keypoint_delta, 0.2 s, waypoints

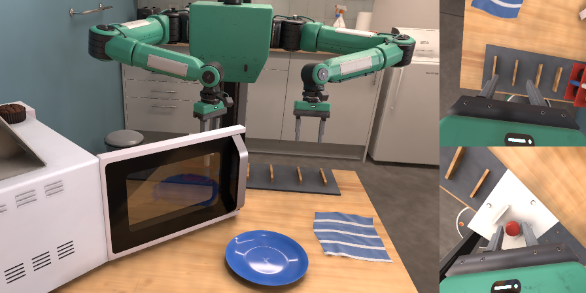R -14 495 1200, 0 100 0, -68 0 -73, 41. L 312 482 1179, -2 97 -26, -100 0 9, 62. Base. Camera 634, 2 41 91, 100 -4 0

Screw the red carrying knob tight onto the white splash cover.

R500500499492500507508500494 L500500500 B500501500
